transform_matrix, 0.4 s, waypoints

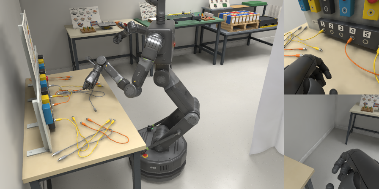R 426 -306 236, 43 36 -83, 64 -77 0, 12, tips 17 28 106, 17 66 108, 6 44 74, -10 40 66, -21 39 60. L 478 281 95, 46 0 -89, -2 -100 0, 12, tips 17 -28 107, 18 -66 108, 6 -43 74, -10 -40 66, -21 -39 60. Base. Camera -209 1708 880, 17 -86 -48, -98 -19 -2
right matrix: 0.638 0.639 0.431 0.426 0.529 -0.770 0.358 -0.306 0.560 -0.001 -0.828 0.236; gripper: 0.012; thumb: 0.017 0.028 0.106; index: 0.017 0.066 0.108; middle: 0.006 0.044 0.074; ring: -0.010 0.040 0.066; little: -0.021 0.039 0.060
left matrix: 0.886 -0.017 0.463 0.478 -0.018 -1.000 -0.004 0.281 0.463 -0.004 -0.886 0.095; gripper: 0.012; thumb: 0.017 -0.028 0.107; index: 0.018 -0.066 0.108; middle: 0.006 -0.043 0.074; ring: -0.010 -0.040 0.066; little: -0.021 -0.039 0.060
base: 0.000 0.000 0.000

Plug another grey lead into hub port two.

right matrix: 0.639 0.639 0.429 0.430 0.530 -0.769 0.357 -0.304 0.558 -0.001 -0.830 0.235; middle: 0.006 0.044 0.073; ring: -0.010 0.040 0.065
left matrix: 0.888 -0.017 0.460 0.481 -0.016 -1.000 -0.006 0.283 0.460 -0.002 -0.888 0.092; thumb: 0.017 -0.027 0.106; middle: 0.006 -0.042 0.073; little: -0.021 -0.040 0.059
base: -0.002 -0.002 0.014
